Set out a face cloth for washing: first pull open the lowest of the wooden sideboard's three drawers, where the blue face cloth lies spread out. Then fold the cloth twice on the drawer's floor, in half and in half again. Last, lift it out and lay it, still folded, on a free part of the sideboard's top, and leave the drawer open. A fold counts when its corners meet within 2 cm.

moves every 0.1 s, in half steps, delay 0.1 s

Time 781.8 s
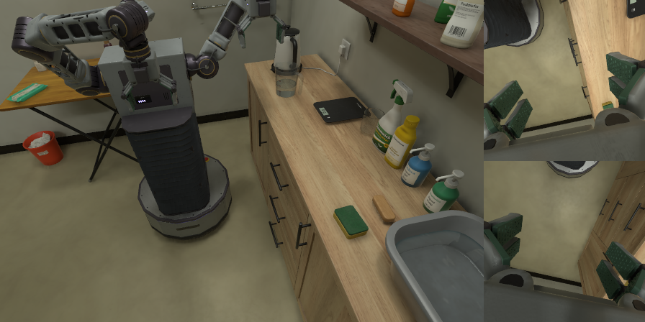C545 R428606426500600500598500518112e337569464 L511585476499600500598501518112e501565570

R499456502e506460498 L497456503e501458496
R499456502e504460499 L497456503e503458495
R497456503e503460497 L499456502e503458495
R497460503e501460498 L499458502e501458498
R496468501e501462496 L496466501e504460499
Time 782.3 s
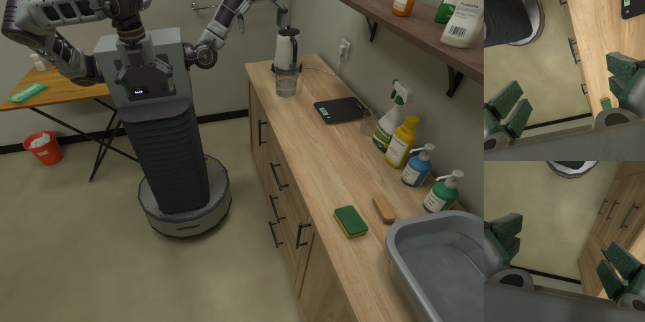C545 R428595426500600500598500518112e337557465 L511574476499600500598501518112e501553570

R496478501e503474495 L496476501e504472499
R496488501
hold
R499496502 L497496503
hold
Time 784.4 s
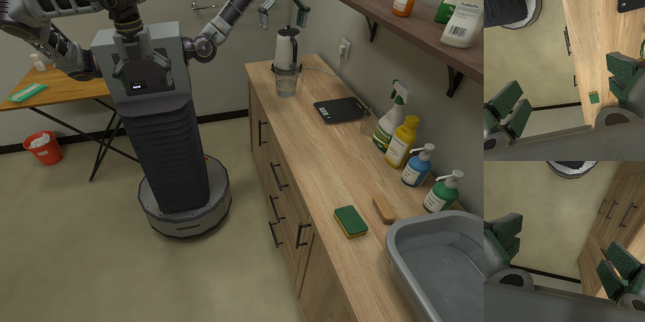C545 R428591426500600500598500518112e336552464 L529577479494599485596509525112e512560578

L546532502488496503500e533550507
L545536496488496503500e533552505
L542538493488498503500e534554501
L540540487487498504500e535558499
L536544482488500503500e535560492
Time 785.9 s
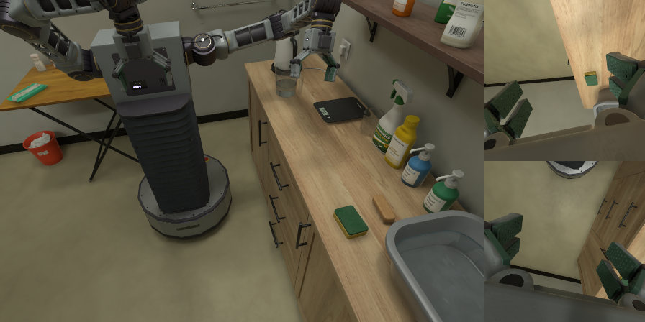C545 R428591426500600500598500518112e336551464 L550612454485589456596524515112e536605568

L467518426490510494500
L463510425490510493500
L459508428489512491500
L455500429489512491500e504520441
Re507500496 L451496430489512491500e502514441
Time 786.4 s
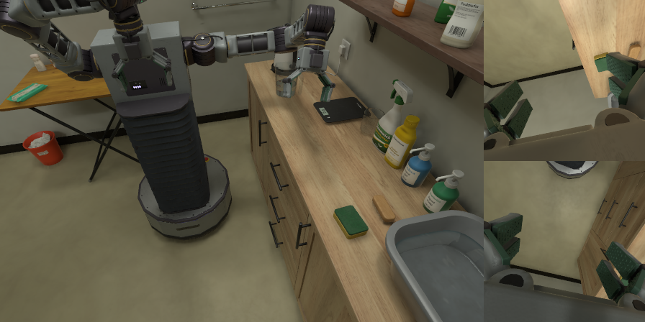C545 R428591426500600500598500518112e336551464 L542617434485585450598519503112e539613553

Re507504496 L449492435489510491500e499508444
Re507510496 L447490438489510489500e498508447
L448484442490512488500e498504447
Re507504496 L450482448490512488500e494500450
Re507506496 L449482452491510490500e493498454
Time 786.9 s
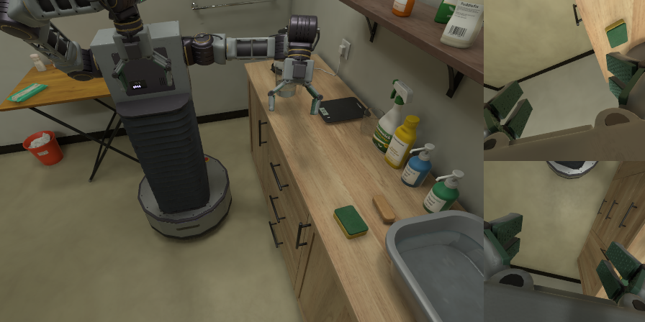C545 R428591426500600500598500518112e336551464 L528616416487582444599509490112e538616538

L451482458491508490500e494498458
Re507506496 L454480461491508490500e493496460
Re509502504 L457480466491508490500e492494465
L463484471493506491500e492494471
L466484476494506493500
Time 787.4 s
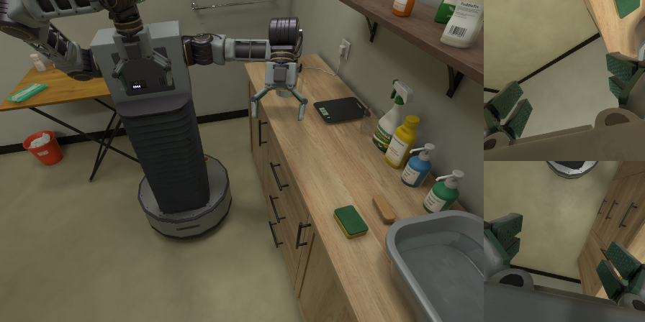C545 R428591426500600500598500518112e336551464 L516612404490579439598499482112e537614528

L469484479494506493500
L475484484495504495500
L480488489497502497500
L488492495497502497500
L491494498
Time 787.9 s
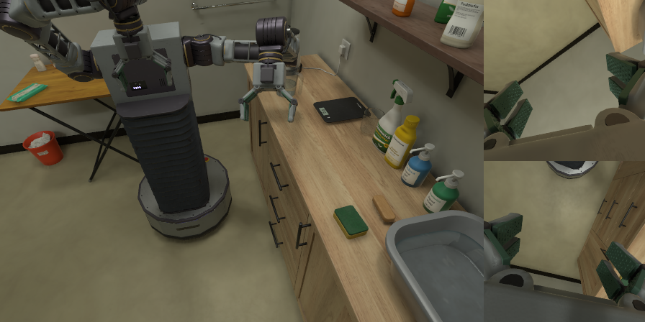C545 R428591426500600500598500518112e336552464 L509609399491577436597493478112e535613522

hold
hold
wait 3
L497494503
L495494505
hold
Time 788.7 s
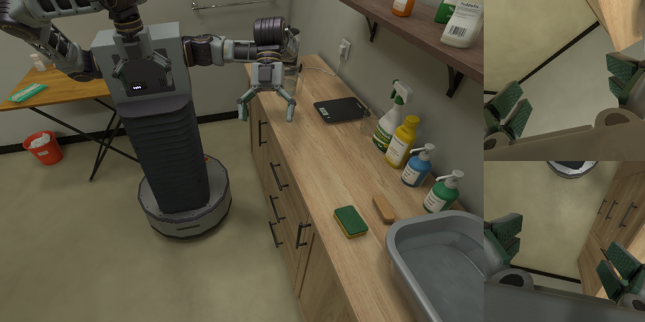C545 R428591426500600500598500518112e336552464 L508608398491576436597492477112e535613522

L497496503
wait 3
L496498501
L496500499
L493502496501500498500
L492504494
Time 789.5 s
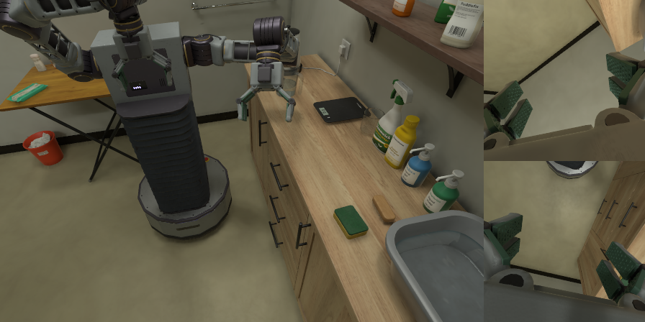C545 R428591426500600500598500518112e336552464 L508608398491576436597492477112e535613522

L492506492499502496500
L491510490499502496500
L489512489501502496500
L486514487501502496500e494514479
Re507502496 L486516485500502494500e492522477
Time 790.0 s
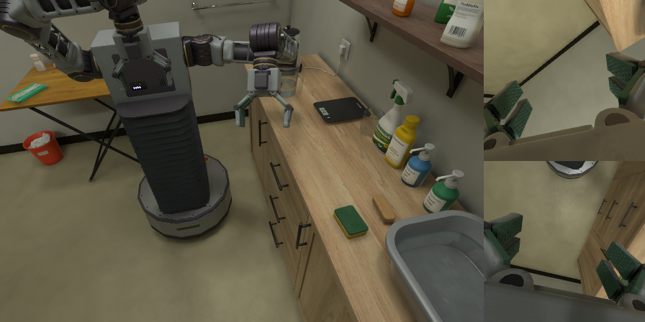C545 R428591426500600500598500518112e336552464 L506612396493577436596489476112e534614519

L485520483e491522475
Re508506498 L483522484498500494500e492522477
L481526483500502494500e489524474
L480526481500502494500e489522476
L480532481500502494500e486528473
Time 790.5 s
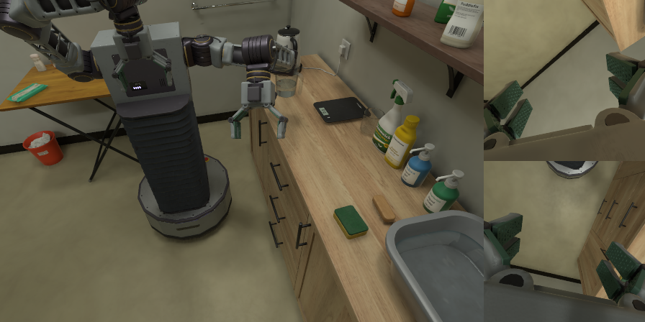C545 R428591426500600500598500518112e336552465 L502618391496577437595484474112e532619514

L480536481500502494500e484538471
L480534479498502494500e485532475
L478538479498500494500e483538476
L476540480498500494500e480540472
L476542482500500494500e478542475
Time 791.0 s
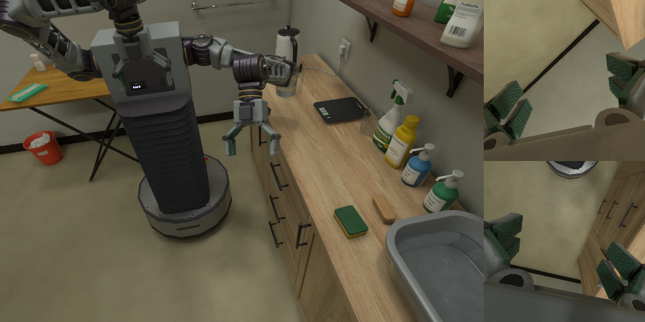C545 R428591426500600500598500518112e336551464 L498628385498577437594480473112e528627508

L478544481e477546477
L479546483499500496500e475548478
L479552485499500496500e474552482
L480552487499498496500e472552483
L482556488501496496500e469556486
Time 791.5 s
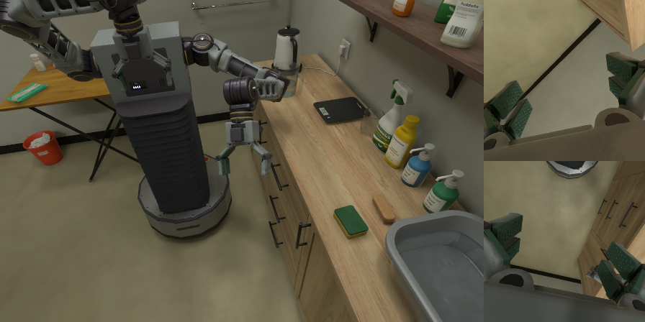C545 R428591426500600500598500518112e336551464 L492642380501577437593476473112e523640503

L483558490e466558489
L484560494501496498500e465558493
L487562497501494498500e463560496
L487564499501494498500e463560500
L490568503502494499500e461560503
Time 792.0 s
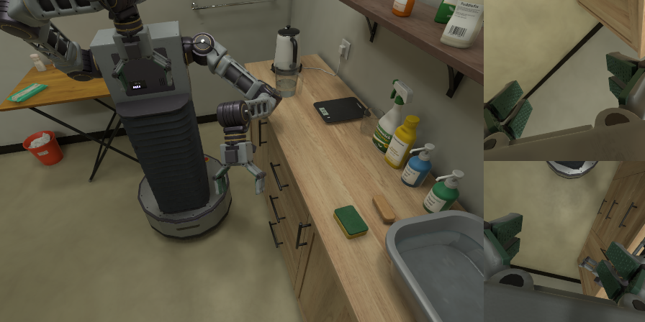C545 R428591426500600500598500518112e336551464 L488658378505578438594475476112e515655501

L493570506502492499500e458560507
L497574511504490499500e457560510
L498574515504490499500e456558514
L500576521506488498500e455558517
L503578524506488498500e453556519
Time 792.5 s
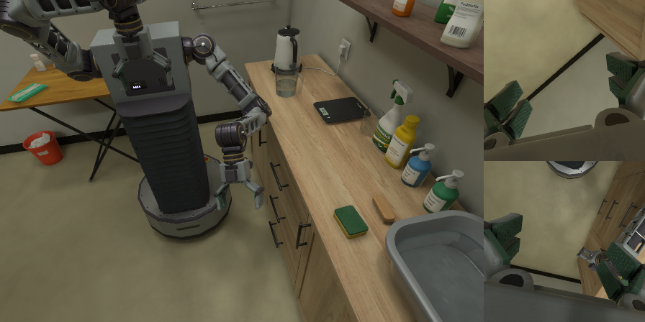C545 R428591426500600500598500518112e336551464 L487678379509580441595475482112e504671504

L504580530508488498500e453552524
L507580533508486500500e453548526
L509582539510486499500e452546530
L510584545510486497500e451546532
L510584549512486497500e451542534
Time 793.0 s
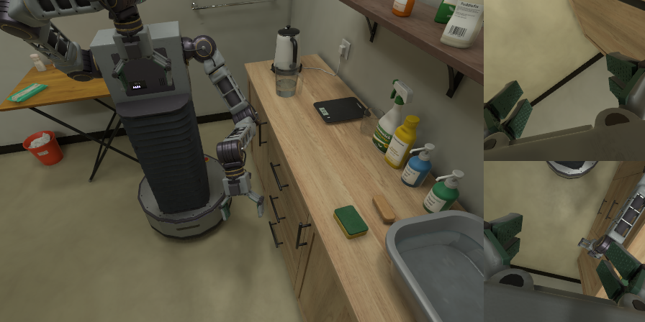C545 R428591426500600500598500518112e336551464 L490701387516584448597476491112e492685512

L511582553512486497500e453538534
L512580557512486499500e454534536
L513578561514484498500e454532536
L512576565513484496500e454528536
L511576568513486496500e454524538
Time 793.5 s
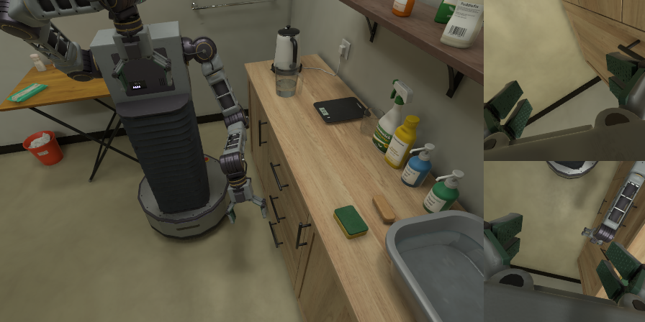C545 R428591426500600500598500518112e336551464 L493724402523589461597475501112e480695523

L511572570515488496500e456520537
L512568571515488496500e460518534
L510564574515486496500e462516534
L508560574515488496500e462514534
L506556573515488496500e463512531
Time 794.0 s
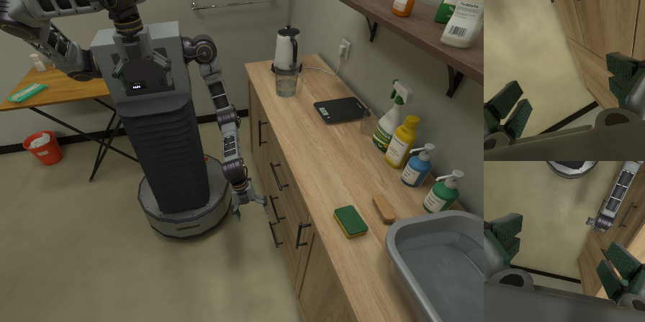C545 R428591426500600500598500518112e336551464 L497744421530592476595472509112e469701534

L506552573513490496500e467508530
L505548569514490498500e468506528
L506542567513490496500e472504525
L503538563513492496500e473504522
L503534562512492497500e475504522
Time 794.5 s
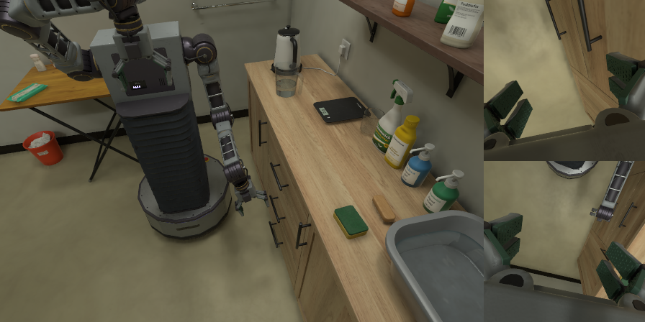C545 R428591426500600500598500518112e336551464 L499758440534594491594468514112e460703544

L501530556512494497500e478502519
L502524551510494497500e482500516
L500520546510494497500e483500513
L501516539508496498500e486500510
L500512531506496498500e490500509
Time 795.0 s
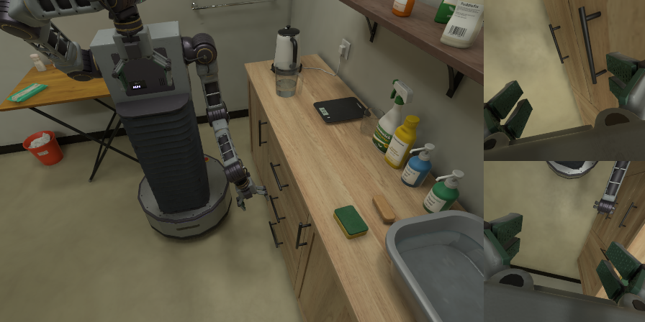C545 R428591426500600500598500518112e336551464 L500766454536593502592464516112e454704550

L501508525504498499500e493500506
L499506517504498499500
L499502511
hold
L499496502
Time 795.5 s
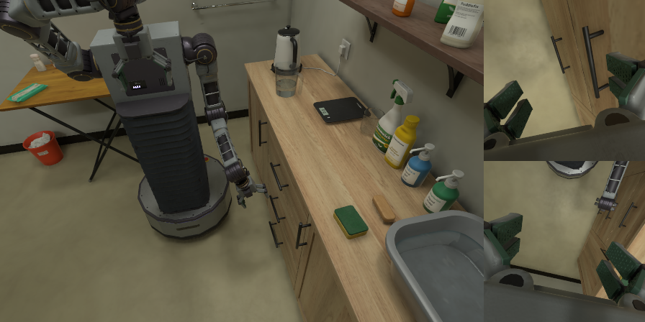C545 R428591426500600500598500518112e336551464 L500769460537593506591463517112e452704552

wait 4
L500496500
hold
L500496500
hold
hold
R497500503 L500498500
R497506503e503512497 L500506500e500510494
R496516501e503524497 L498516501e499520496
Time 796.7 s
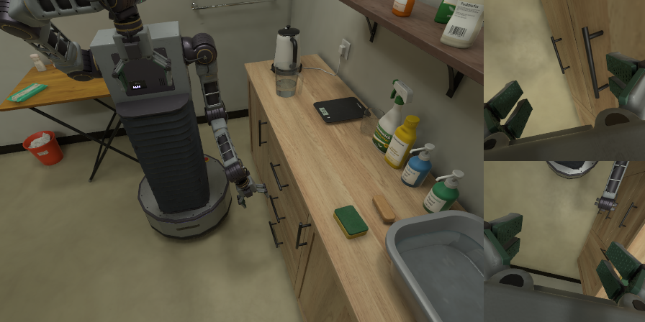C545 R428591426500600500598500518112e336551464 L500769460537593507591463517112e452704552

R498526501e504534499 L498526501e499532496
R498536501e504540499 L498534501e501538496
R497546503e501546496 L499544502e501542496
R497550503e498548494 L499550502e501542496
R497544503e501546496 L500544500e501542496
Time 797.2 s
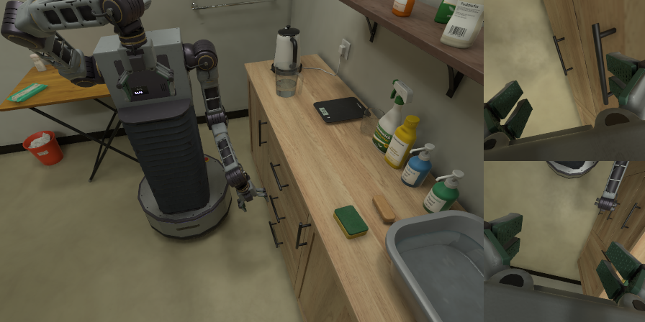C545 R428600426500600500598500518112e336560464 L500778460537593507591463517112e452712552

R497538503e503544497 L500538500e501542496
R497538503e504544499 L498536501e501542498
R498536501e504544499 L498536501e501542498
R498538501e503546497 L498538501e501542496
R497536503e503544497 L500536500e501542496
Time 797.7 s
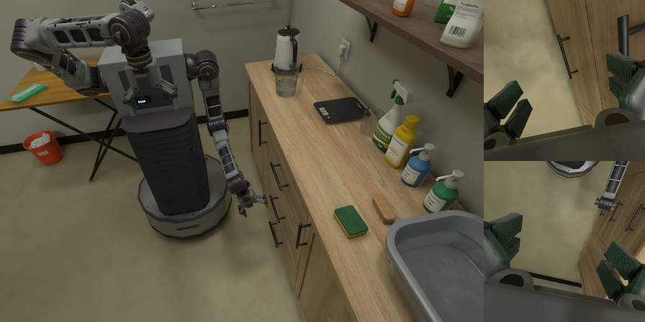C545 R428612426500600500598500518112e336571464 L500790460537593507591463517112e452723552

R497538503e501544498 L500538500e501542496
R497538503e502544499 L500536500e501542498
R498540501e504544499 L499538502e501542498
R498536501e504544499 L499536502e501542498
R497536503e503544497 L498538501e501542498
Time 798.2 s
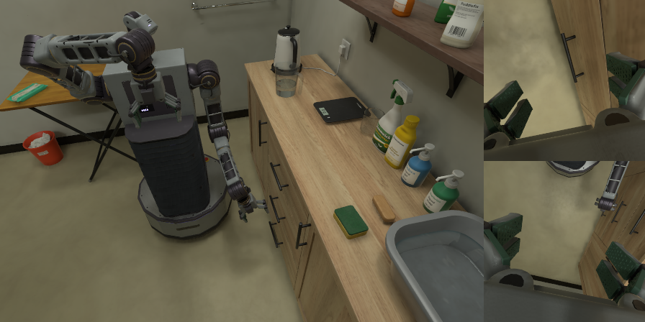C545 R428623426500600500598500518112e336582464 L500801460537593507591463517112e452734552

R497538503e501544498 L500536500e501542496
R496538501e501544498 L500536500e501542496
R498538501e503544497 L498538501e501542496
R499538502e504544499 L498538501e501542498
R499540502e504544499 L500538500e501542498
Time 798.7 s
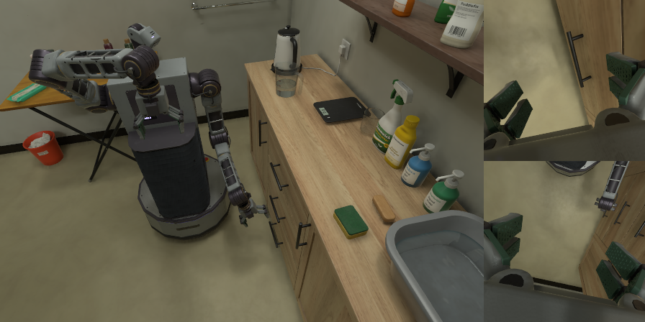C545 R428634426500600500598500518112e336593464 L500812460537593507591463517112e452745552

R497538503e501544498 L501536502e501542498
R496532501e504542499 L498532501e499542498
R496524501e506540500 L498524501e499540498
R499514502e506528500 L498514501e499528498
R499504502 L501504502
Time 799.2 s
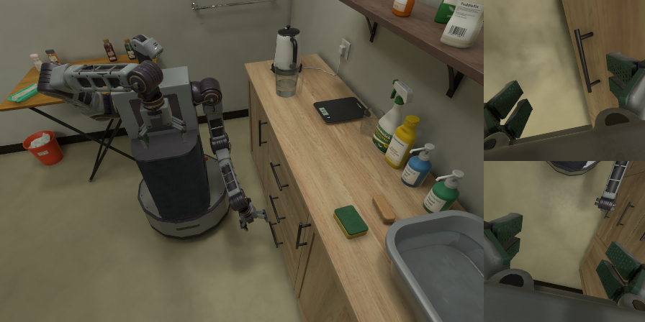C545 R428644426500600500598500518112e336604464 L500822460537593507591463517112e452756552

hold
hold
hold
hold
L515512500500500500483
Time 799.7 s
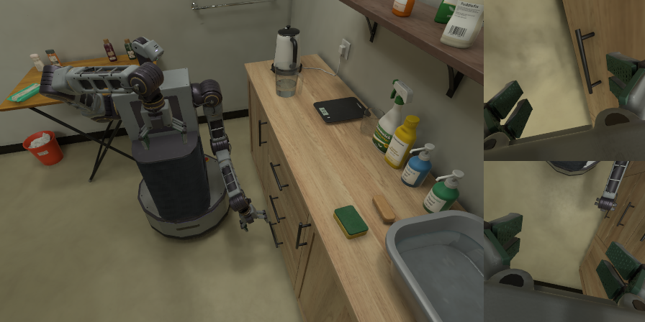C545 R428645426500600500598500518112e337605464 L500823460537593507591463517112e452757552

L531526498500500500465
L541532497
L541532497500500500460
L539532499500500500476
L541530499500500500479
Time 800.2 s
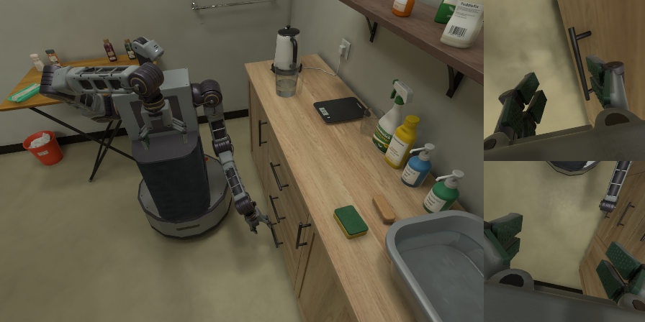C545 R428645426500600500598500518112e337605464 L508830459537593507591463516062e456757549

L541532499
L539532497498502499480
L535532499
L529532500
L523534502
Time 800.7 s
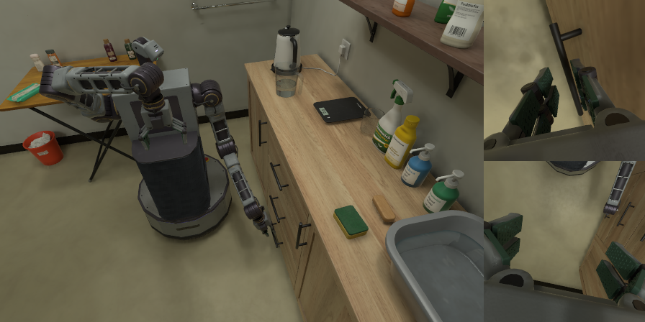C545 R428645426500600500598500518112e336605464 L518840459537593507591462516030e462757544

L519534503
L515530502
L511526503
L505514505
L502502501500500500500
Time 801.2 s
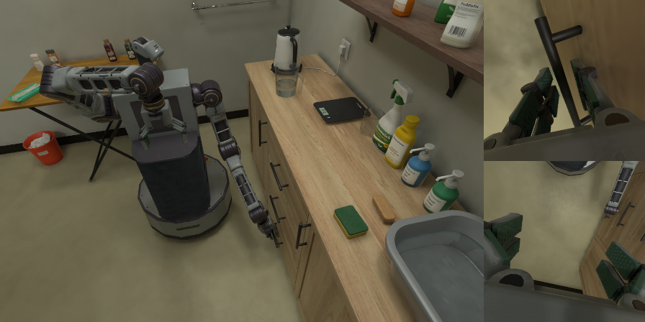C545 R428645426500600500598500518112e336605464 L523849459537593507591462516030e465756540

hold
L500496500500500500470
hold
hold
hold
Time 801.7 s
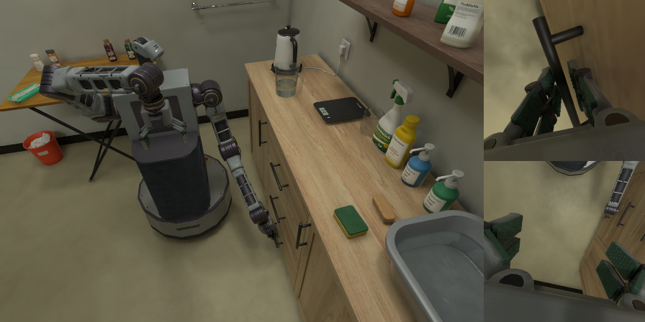C545 R428645426500600500598500518112e336605464 L523850459537593507591463516014e466756540

hold
hold
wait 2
L474496495
L447494490498500501500
L417494486499500502500
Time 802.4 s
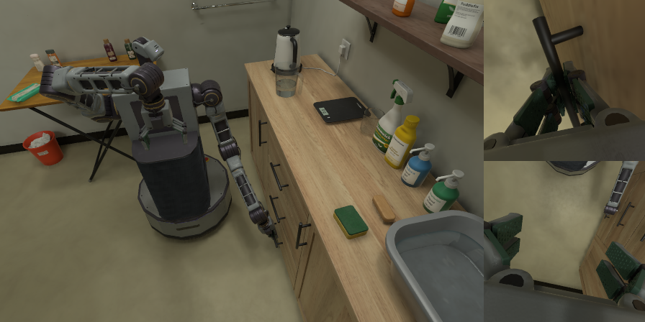C545 R429645426500600500598500518112e336605464 L522850459537593507591462516010e465756540

L404496483
L402496484498500507500
R499498502 L400496482498500509500
L398496483497500511500
R499498502 L396498483497500513500
